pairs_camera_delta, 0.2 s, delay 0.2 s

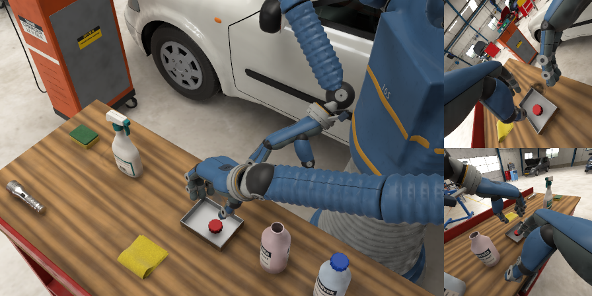R 174 113 1318, -7 99 15, -99 -9 13, 131, tips 27 -4 198, 37 153 200, 7 153 200, -22 153 194. L -18 153 1286, -21 67 72, 52 70 -49, 59, tips 26 -32 198, 37 -117 200, 7 -117 200, -22 -118 194. Camera 1213, -3 -66 -75

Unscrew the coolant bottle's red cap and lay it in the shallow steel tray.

R: position x=+0 y=+0 z=+0 rotation rx=+0.1 ry=+0.0 rz=+0.1 thumb thumb_x=+0 thumb_y=+0 thumb_z=+0 index index_x=+0 index_y=+0 index_z=+0 middle middle_x=+0 middle_y=+0 middle_z=+0 ring ring_x=+0 ring_y=+0 ring_z=+0 | L: position x=+0 y=-19 z=-20 rotation rx=-1.4 ry=-13.3 rz=+12.5 grip=-1 thumb thumb_x=+0 thumb_y=+0 thumb_z=+0 index index_x=+0 index_y=+0 index_z=+0 middle middle_x=+0 middle_y=-1 middle_z=+0 ring ring_x=+0 ring_y=+0 ring_z=+0
